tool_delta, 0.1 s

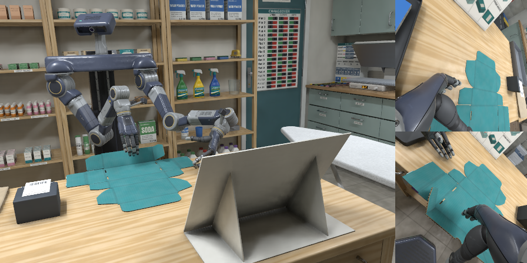R -307 404 1370, -12 95 29, 45 31 -84, 96, tips 15 -12 123, 21 106 124, 4 107 125, -13 107 122, -28 104 102. L -38 408 1262, -96 24 -16, -29 -65 71, 96, tips 15 20 119, 21 -102 125, 4 -106 125, -13 -105 121, -28 -97 106. Base. Camera 1347, -1 25 97, 100 3 0

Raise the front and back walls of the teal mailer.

R507493522503501510500t500500500i500499500m500500500r500500500 L501496499497514488500t500491504i500503500m500506500r500506500l500501501 B500500500
